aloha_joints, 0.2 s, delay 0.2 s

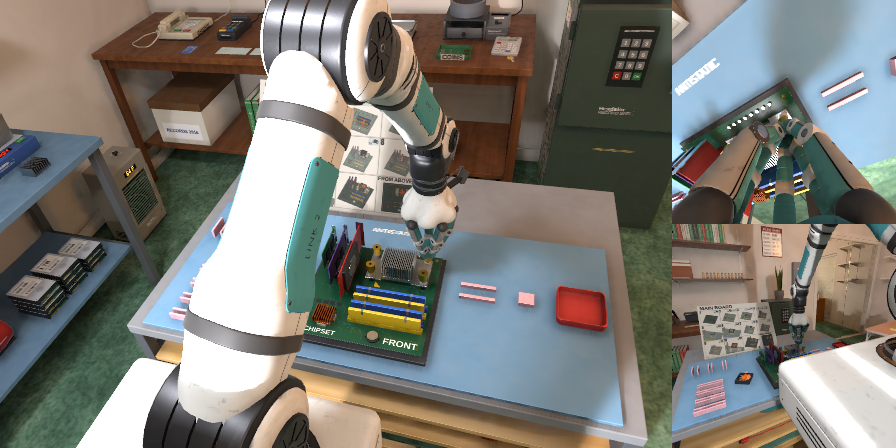R joints 10 39 99 0 42 165, 606 -92 91, 0 0 -100, -100 -9 0, 0, tips 0 -7 147, 9 -3 149, 6 6 151, -4 8 151, -7 -1 149. Torso joints 751. Base. Camera -115 -197 792, 70 28 -65, 29 -95 -10
[0.168, 0.685, 1.723, 0.000, 0.733, 2.887, 0.00, 0.000, -0.007, 0.147, 0.009, -0.003, 0.149, 0.006, 0.006, 0.151, -0.004, 0.008, 0.151, -0.007, -0.001, 0.149, 0.751, 0.000, 0.000, 0.000]

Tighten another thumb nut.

[0.166, 0.683, 1.723, -0.006, 0.738, 2.909, 0.27, 0.000, 0.019, 0.129, -0.028, 0.009, 0.117, -0.021, -0.029, 0.118, 0.020, -0.028, 0.118, 0.030, 0.009, 0.118, 0.751, 0.000, 0.000, 0.000]
